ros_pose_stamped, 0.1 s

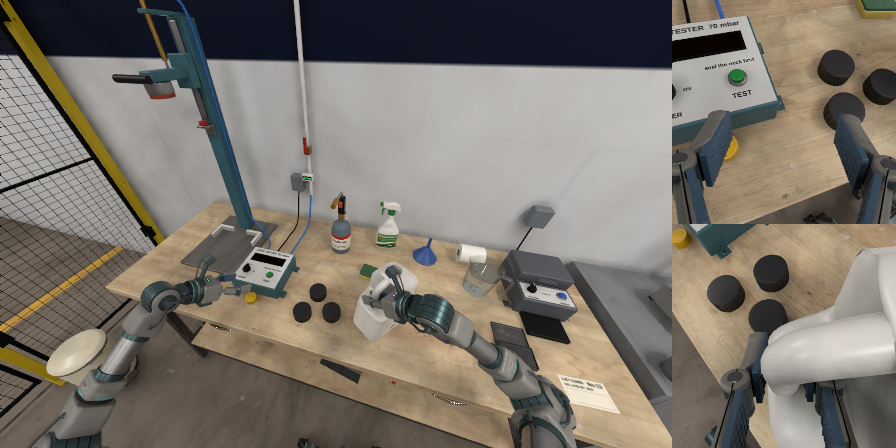R 482 -67 1109, 54 56 -63, 65 -75 -12, 22. L 508 358 1104, 67 -48 -57, -52 -85 9, 74. Base. Camera 85 8 1719, 77 6 -63, 8 -100 0
right_pose: {position: {x: 0.4820, y: -0.0672, z: 1.1094}, orientation: {x: -0.853, y: -0.292, z: -0.383, w: 0.200}}
right_gripper: {position: 0.0225}
left_pose: {position: {x: 0.5077, y: 0.3584, z: 1.1037}, orientation: {x: 0.858, y: -0.222, z: 0.432, w: 0.166}}
left_gripper: {position: 0.0740}
base: {forward: 0.0000, left: 0.0000, turn_left: 0.000}

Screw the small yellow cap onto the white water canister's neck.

right_pose: {position: {x: 0.4522, y: -0.0294, z: 1.0951}, orientation: {x: -0.832, y: -0.351, z: -0.386, w: 0.190}}
right_gripper: {position: 0.0000}
left_pose: {position: {x: 0.5186, y: 0.3839, z: 1.0656}, orientation: {x: 0.889, y: -0.171, z: 0.410, w: 0.115}}
